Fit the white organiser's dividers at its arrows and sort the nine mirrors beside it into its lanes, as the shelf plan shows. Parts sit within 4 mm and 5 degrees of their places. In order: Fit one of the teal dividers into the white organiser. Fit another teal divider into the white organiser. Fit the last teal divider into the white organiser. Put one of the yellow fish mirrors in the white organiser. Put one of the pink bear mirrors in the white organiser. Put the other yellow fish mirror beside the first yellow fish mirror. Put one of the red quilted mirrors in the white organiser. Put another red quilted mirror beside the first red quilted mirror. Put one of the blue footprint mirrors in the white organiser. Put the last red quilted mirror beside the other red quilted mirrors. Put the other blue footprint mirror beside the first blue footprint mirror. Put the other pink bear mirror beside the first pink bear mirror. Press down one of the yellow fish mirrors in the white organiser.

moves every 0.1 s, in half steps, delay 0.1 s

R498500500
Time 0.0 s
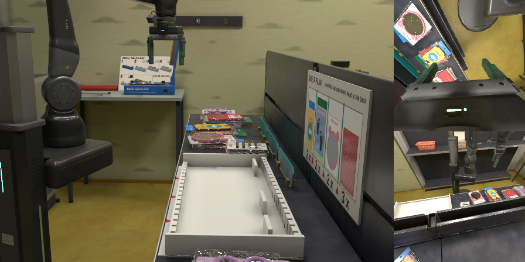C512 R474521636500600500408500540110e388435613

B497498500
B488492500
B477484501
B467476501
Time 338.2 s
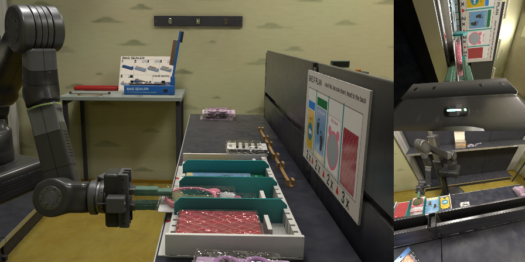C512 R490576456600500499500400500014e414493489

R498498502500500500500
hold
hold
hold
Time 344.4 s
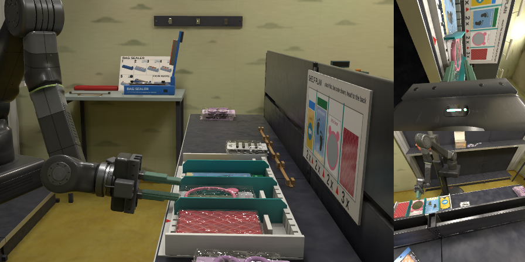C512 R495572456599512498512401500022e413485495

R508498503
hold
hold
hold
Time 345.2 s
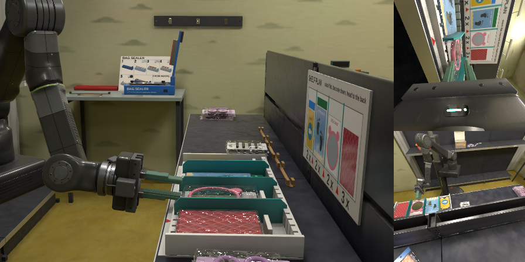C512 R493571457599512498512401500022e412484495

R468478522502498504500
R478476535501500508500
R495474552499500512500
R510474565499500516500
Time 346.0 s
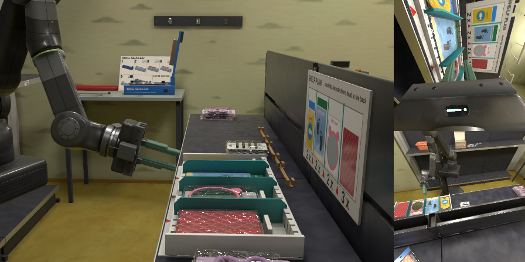C512 R493561479595530498530405499022e408465515

R531488570501500516500
R535494573499500516500
R539496571499500516500
R539496569501500514500
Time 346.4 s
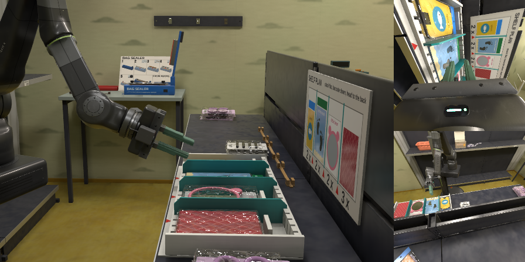C512 R501560494591542498542409499022e409460528

R538496567501500514500
R536498567499500516500
R538502563499498514500
R540514557501500512500
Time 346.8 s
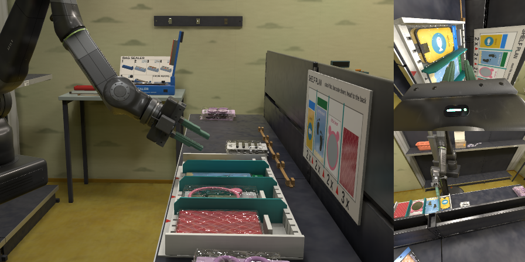C512 R510560508586551499551414499022e410458538

R539530543501500510500
R534540530500500506500
R523540518500500504500
R511532511
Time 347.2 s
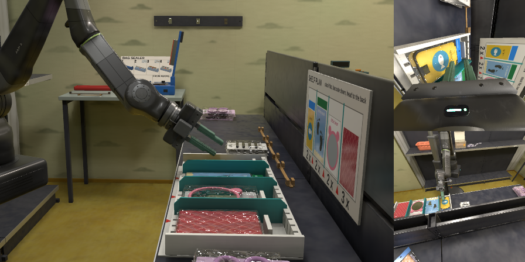C512 R517568515583556499556417499022e418463541

R502520506
R500512504
hold
R498500502
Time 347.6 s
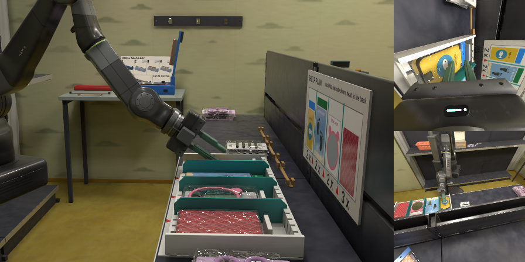C512 R518571515583556499556417499022e420465542

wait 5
R498500500
hold
R498498500
hold
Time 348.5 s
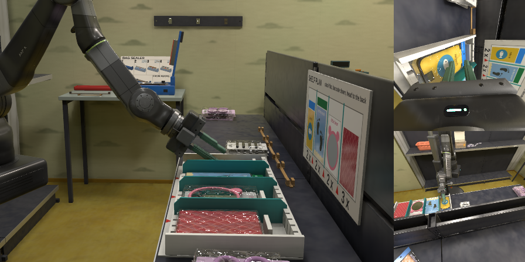C512 R518571515583556499556417499022e420465541

hold
R498500502
R498502502
R498502502
R498504502
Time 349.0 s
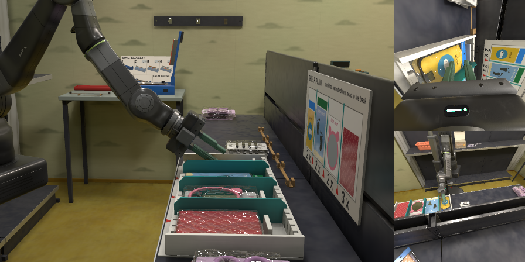C512 R517572515583556499556417499022e420465541

R498504500
R498506500
R498504500
R496504502
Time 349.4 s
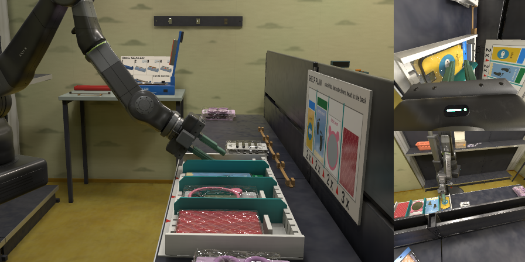C512 R517573515583556499556417499022e421466541

R496506502
R498498502
hold
hold
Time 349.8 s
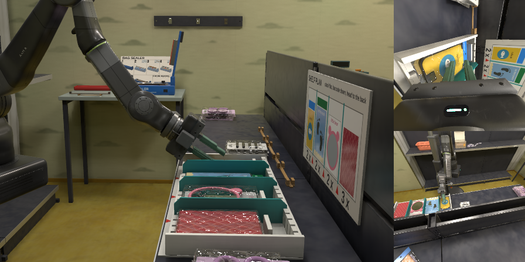C512 R517573515583556499556417499022e421466541

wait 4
R498500500
R498502500
hold
R498504502
hold
R498502502
hold
hold
hold
R496502502
hold
R494502502
hold
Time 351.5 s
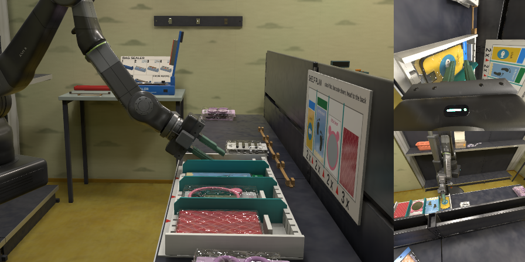C512 R517573515583556499556417499021e421466541

R492502501
R492502501
R492504501
R492502501
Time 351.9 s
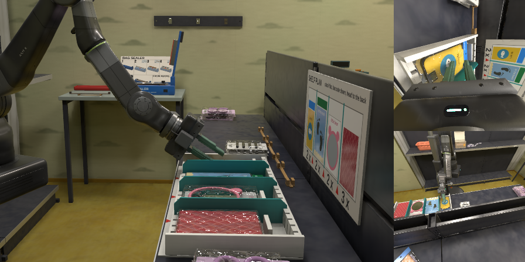C512 R517573515583556499556417499021e421466541

R492502501
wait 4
R494504502
hold
R494502502
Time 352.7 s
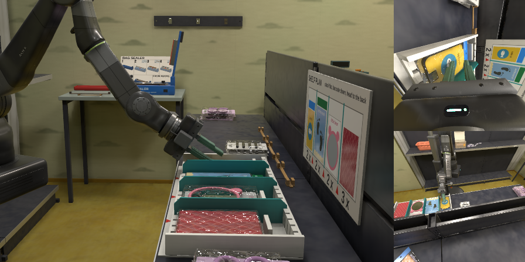C512 R516573515583555499555417499021e420466541

hold
R496502502
R498504500
R498502500
R500502500
hold
R500502500
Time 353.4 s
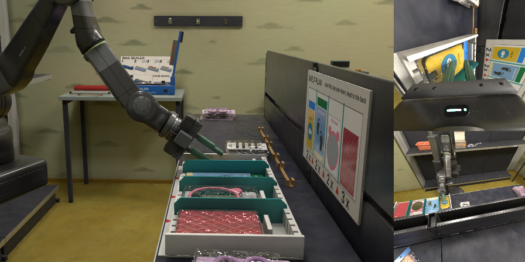C512 R516573515583556499556417499022e420466541

R502502498
hold
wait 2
R502500500
R500498500
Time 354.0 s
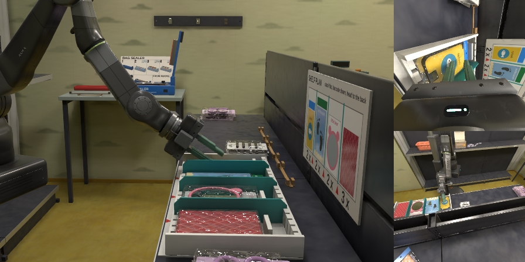C512 R516573515583556499556417499022e420466541

R498494500
R492492501
R482492501
R474496500
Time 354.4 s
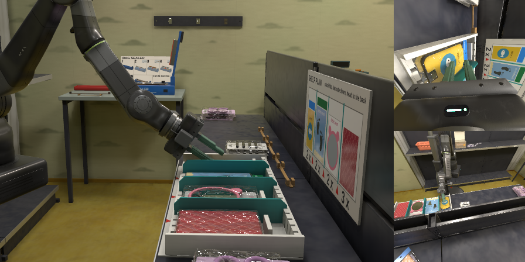C512 R516572515583556499556417499022e419464541

R472496502
R470498502
R470498502
R472498502
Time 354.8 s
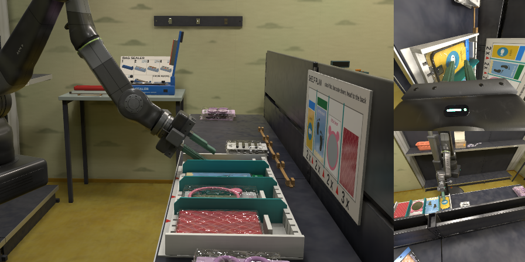C512 R509572515583556499556417499022e416462541

R478498505
R484502503
R492502501
R496502502
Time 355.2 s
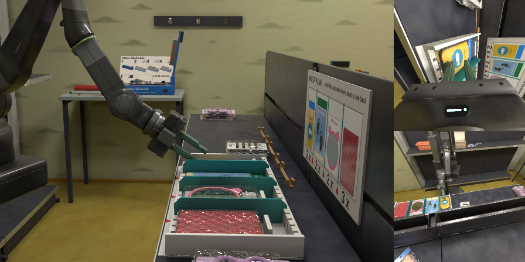C512 R506572515583556499556417499022e415461541

hold
R500500502
hold
hold
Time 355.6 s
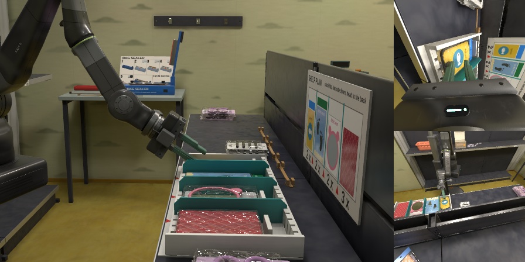C512 R506572515583556499556417499022e416461541

hold
R498500502
R498502502
R500504502
R500504502
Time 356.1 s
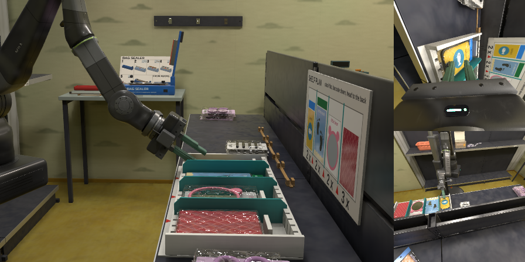C512 R506573515583556499556417499022e416462541

R500504502
R498498502
hold
hold
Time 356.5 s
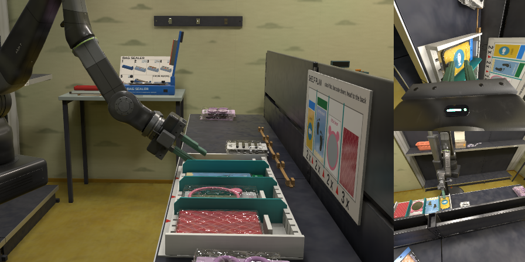C512 R506573515583556499556417499022e416462541

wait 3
R500500502
R500502502
R498504502
R498506502498500500500
hold
hold
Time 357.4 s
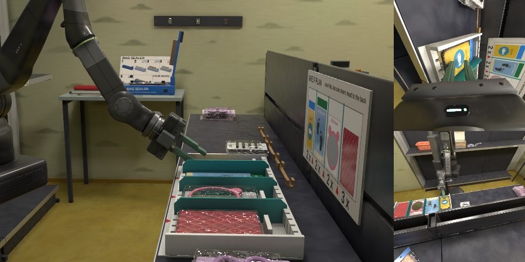C512 R506573515583556498556417499021e416462541

R498504502
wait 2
R494504502
R490504503
R488504503
R488504505
R488504503
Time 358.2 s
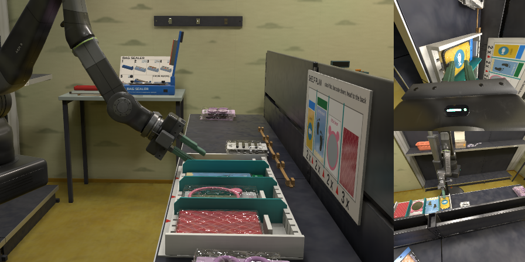C512 R505573515583555498555417499021e416461541

hold
hold
hold
R494506502
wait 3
R494508502
hold
hold
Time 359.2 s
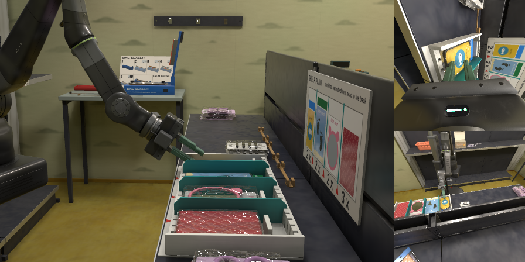C512 R504573516584555498555416500021e416462541

hold
R494508504
hold
R492506503
hold
R492508503
R490508505
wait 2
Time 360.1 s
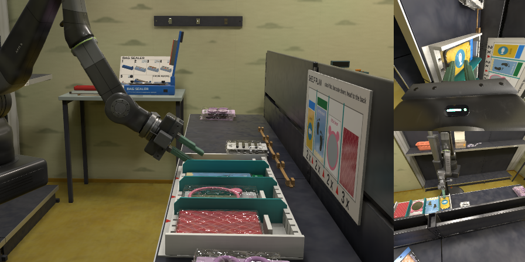C512 R504573516584554498554416499020e416461542

R490508505
hold
R490508505
R490508505
hold
R490508505
R487508507
hold
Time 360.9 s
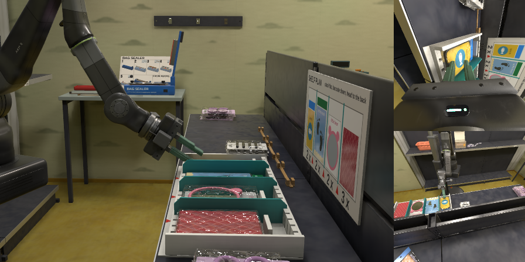C512 R503573516584554498554416499020e416461542

hold
R492508505502500504500
hold
hold
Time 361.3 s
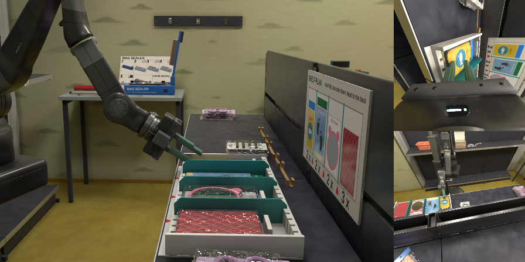C512 R503573516584554498554416499021e416461542

hold
R492506505
R494504506
hold
R495504508
hold
R498504506
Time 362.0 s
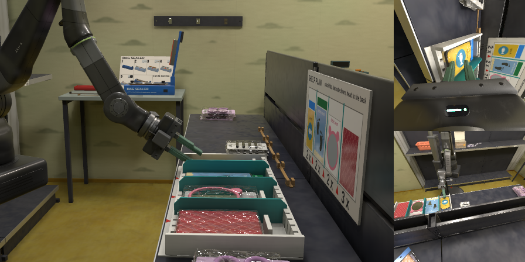C512 R503573517583555498555416499021e415461542

hold
R500502504
hold
hold
R500502504
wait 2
R500498504
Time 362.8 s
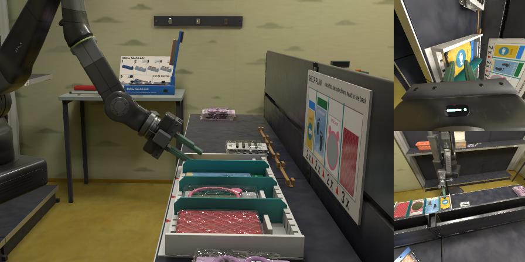C512 R503573517583556498556417499022e415461542

R502492502
R506488500
R512486499
R528490498
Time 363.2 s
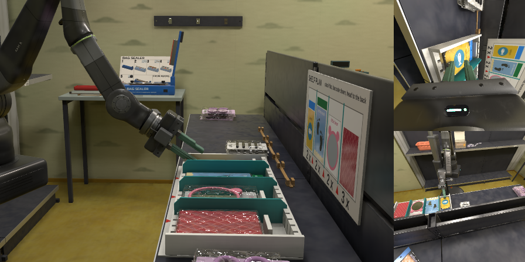C512 R505571517583556498556417499022e414460542

R542494499500500502500
R548498499
R546502501
R548502501
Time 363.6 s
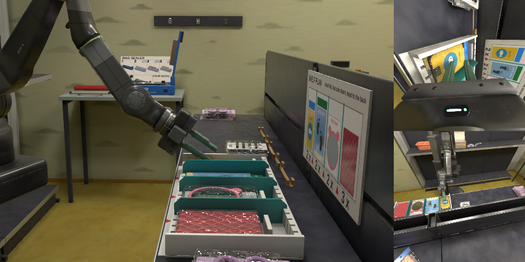C512 R515571516582557498557418499022e418463542

R550498499500500502500
R548496499
R548494499
R548496499500500500500
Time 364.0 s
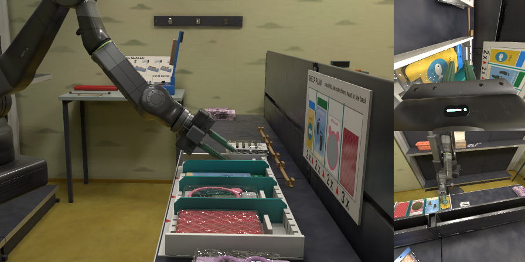C512 R526571516582558498558418499022e423468542

R546498497500500502500
R542498497
R538500499
R528504502
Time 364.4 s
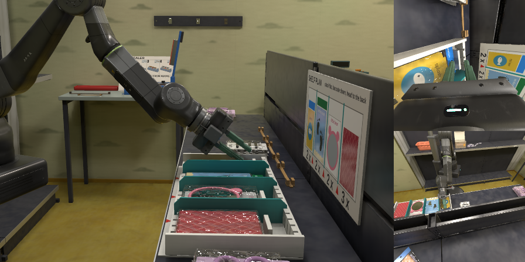C512 R536571516581559498559419499022e427473541

R518506501
R508504501
R502502498
R500500498
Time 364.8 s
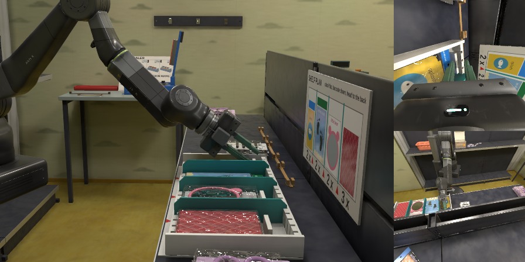C512 R539572516581559498559419499022e429475541

hold
hold
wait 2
R496500502
hold
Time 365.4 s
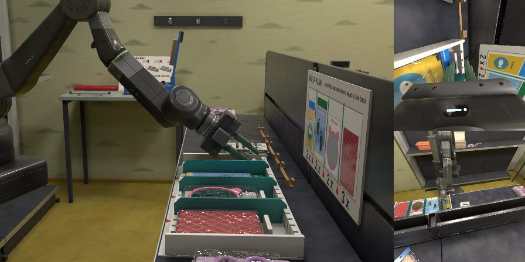C512 R539572515581559498559419499022e429475540

R496500504
R496502502
R496502502500498502500
R496502500
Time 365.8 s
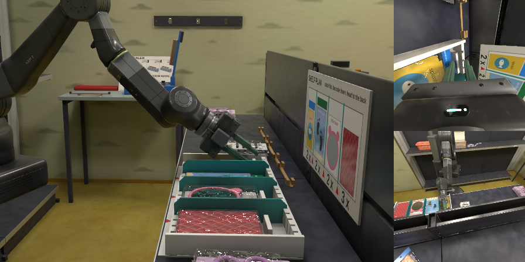C512 R538573516581559499559419499022e429475540

R498502500500500500500
R498502502
R498502502
R498502500
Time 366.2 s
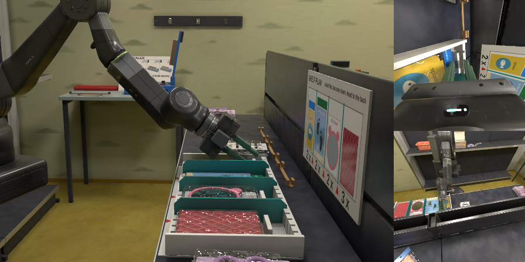C512 R538574515581559499559419499022e429475540

R498504500
hold
R498502502
hold
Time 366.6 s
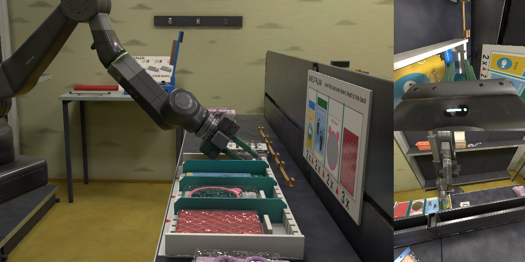C512 R538574515581559499559419499022e430476540

R498500502
hold
hold
hold
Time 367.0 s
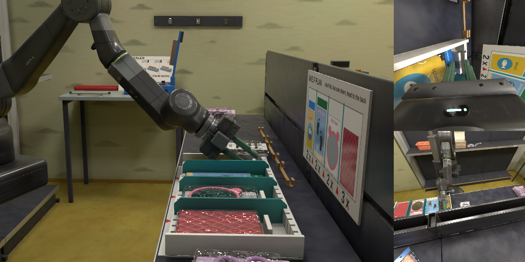C512 R538575515581559499559419499022e430476540

hold
hold
R498500502
hold
R496502500
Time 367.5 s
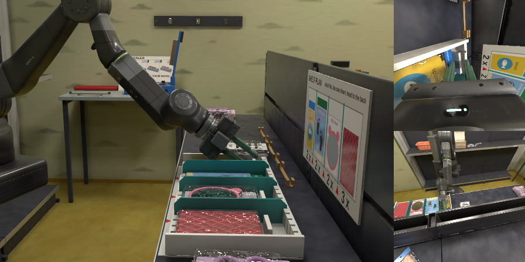C512 R538575515581559499559419499022e430476540

hold
hold
R496500502
hold
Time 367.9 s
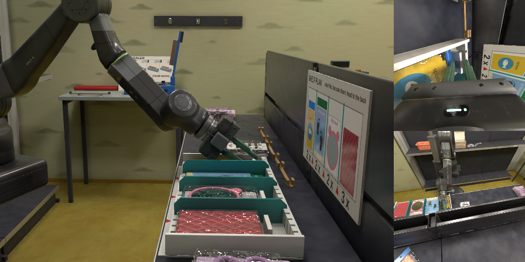C512 R538575515581559499559419499022e430476540

R494498502
R494498500
R494498500
hold
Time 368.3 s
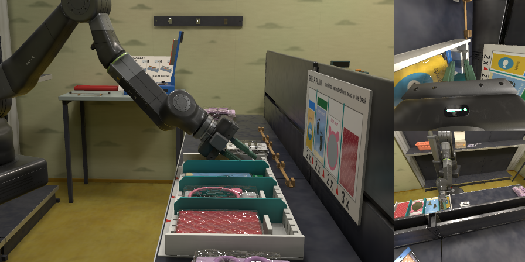C512 R537575515581559499559419499022e430476540

R494498502
hold
hold
hold
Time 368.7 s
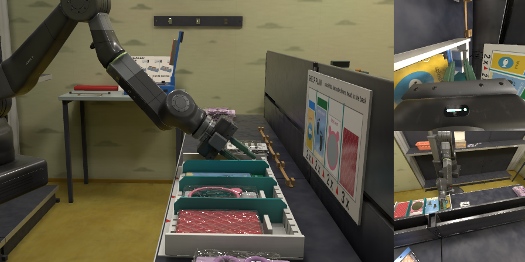C512 R536575515581559499559419499022e429475540

hold
hold
R496500502
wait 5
R496502502
hold
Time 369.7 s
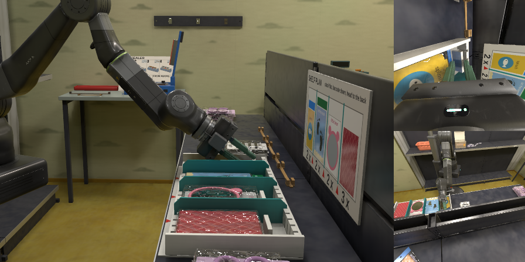C512 R536575515581559499559419499021e429475540

hold
R496504502
hold
hold
hold
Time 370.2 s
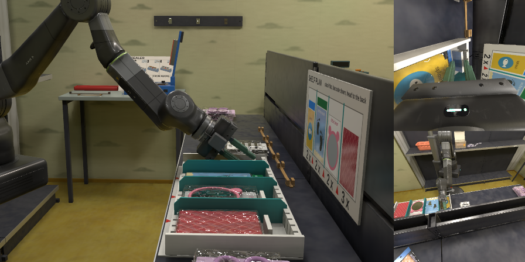C512 R536575515581559499559419499021e430476540

hold
R496506502
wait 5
R496506504
R494506504
hold
hold
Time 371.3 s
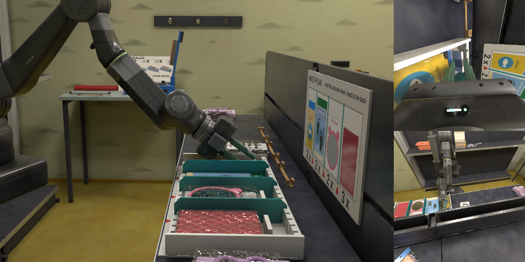C512 R536575515581558499558419499021e430476540

R492508503
R490508503
hold
R490508503
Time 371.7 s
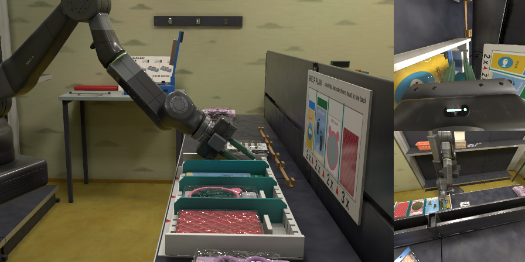C512 R536575515581558499558419499021e430475541

R488508503
hold
R498498502500500500500
hold
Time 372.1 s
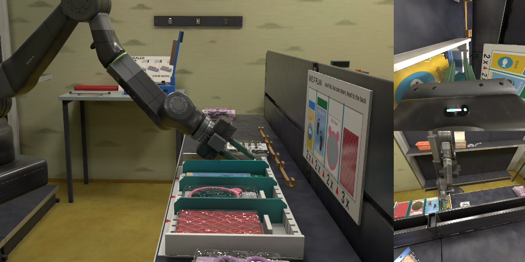C512 R536575515582557498557418499022e430476541

hold
hold
hold
hold
R496498502
